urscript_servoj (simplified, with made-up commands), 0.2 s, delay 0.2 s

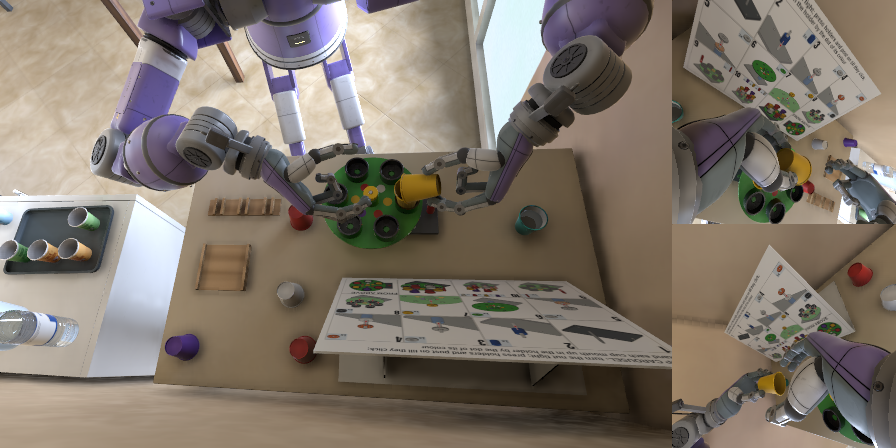R joints 94 41 -48 121 71 -53 133, 519 38 249, -1 100 -1, 77 0 -64, 65, tips 15 7 124, 24 86 125, 6 87 125, -10 40 66. L joints -25 122 60 91 142 -57 65, 550 152 219, -27 -90 -34, -69 -6 72, 32, tips 14 -22 124, 23 -68 126, 6 -68 125, -10 -40 63. Torso joints 311. Camera 782 16 721, -39 -4 -92, 20 97 -13
right: servoj([1.6448, 0.7211, -0.8297, 2.1049, 1.2421, -0.9226, 2.3130])
right: rq_move(82)
right: set_thumb([0.015, 0.007, 0.124])
right: set_index([0.024, 0.086, 0.125])
right: set_middle([0.006, 0.087, 0.125])
right: set_ring([-0.010, 0.040, 0.066])
left: servoj([-0.4412, 2.1368, 1.0495, 1.5963, 2.4841, -0.9921, 1.1287])
left: rq_move(171)
left: set_thumb([0.014, -0.022, 0.124])
left: set_index([0.023, -0.068, 0.126])
left: set_middle([0.006, -0.068, 0.125])
left: set_ring([-0.010, -0.040, 0.063])
set_torso([0.311])

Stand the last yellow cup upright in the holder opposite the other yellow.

right: servoj([1.6388, 0.7230, -0.8254, 2.1060, 1.2425, -0.9147, 2.3127])
right: rq_move(83)
right: set_index([0.023, 0.087, 0.125])
left: servoj([-0.3596, 1.9691, 1.0046, 1.9342, 2.4892, -0.6304, 1.4635])
left: rq_move(181)
left: set_thumb([0.014, -0.024, 0.124])
left: set_index([0.024, -0.068, 0.125])
left: set_middle([0.006, -0.067, 0.124])
